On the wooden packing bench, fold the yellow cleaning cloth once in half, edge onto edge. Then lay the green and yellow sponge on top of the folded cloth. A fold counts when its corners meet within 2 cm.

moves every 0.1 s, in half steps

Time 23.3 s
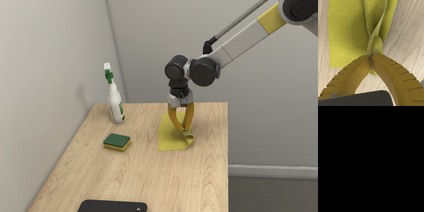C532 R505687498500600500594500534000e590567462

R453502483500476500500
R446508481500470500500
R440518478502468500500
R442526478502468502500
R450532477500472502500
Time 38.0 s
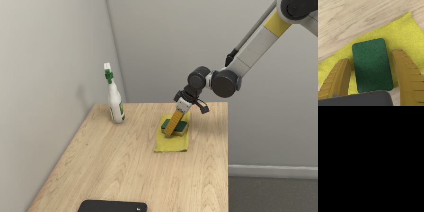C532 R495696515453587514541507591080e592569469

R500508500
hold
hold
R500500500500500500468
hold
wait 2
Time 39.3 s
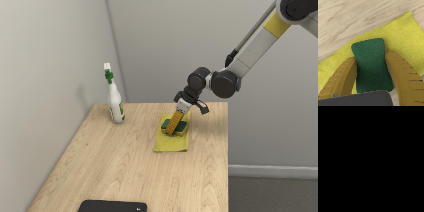C532 R494695515453587514541507591050e592569469

R494456538
R492466563
R488484581
R488496583
R487504569
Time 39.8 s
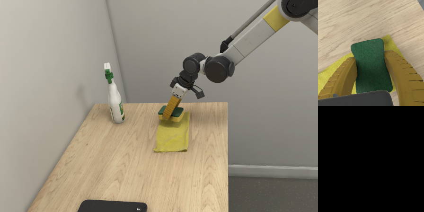C532 R492687531454588514541507591050e594570475

R489512555
R487520535
R486528521
R485530511
R487528507
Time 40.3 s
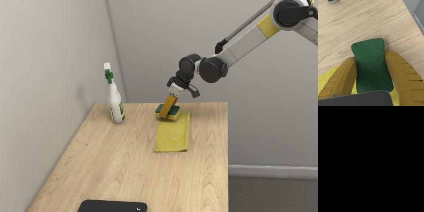C532 R488693540453587514541507591050e591578480

R494522503
R498518500
R498510500
hold
hold
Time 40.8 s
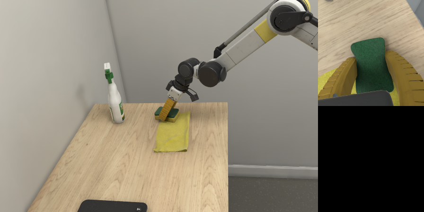C532 R487697541453587514541507591050e590581481

R500502500
R500498500
R500482500
R500462496
R506458477
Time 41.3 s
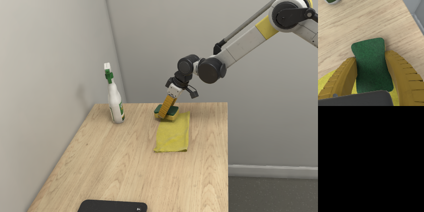C532 R488691540453587514541507591050e591578480

R513466451
R519482430
R525494414
R524502416
R519506426
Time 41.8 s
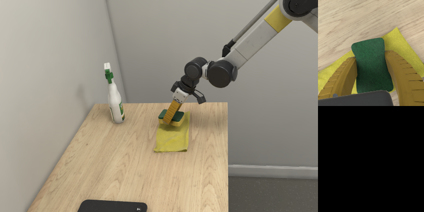C532 R493688521453587515541507591050e594567471

R513516451498498498500
R509526467
R505520486
R500508496
hold
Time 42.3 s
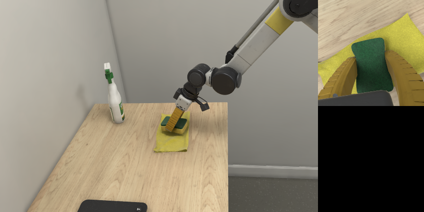C532 R495692515453587514540507591050e593567469

hold
R500508500
R500514500500502500500
R498518500
R498516500
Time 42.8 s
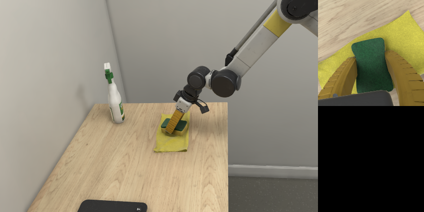C532 R495695515454587514541507591050e592569469

R500510500
hold
hold
hold
R500500500500500500530
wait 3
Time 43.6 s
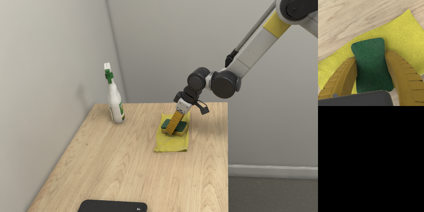C532 R495696515454587514541507591051e592569469

hold
hold
hold
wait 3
R500490500
R500470500
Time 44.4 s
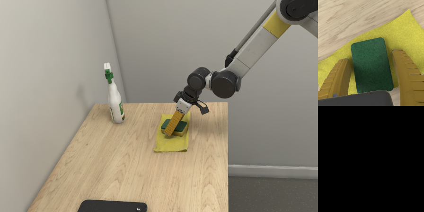C532 R495695515454587514541507591080e592569469

R502448498
R504430496
R511420495
R519414490
R527412487
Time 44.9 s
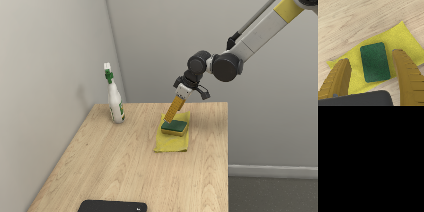C532 R497677514454588514541507591080e601557464

R534410481
R538414482
R538416482
R532428483
R523446488
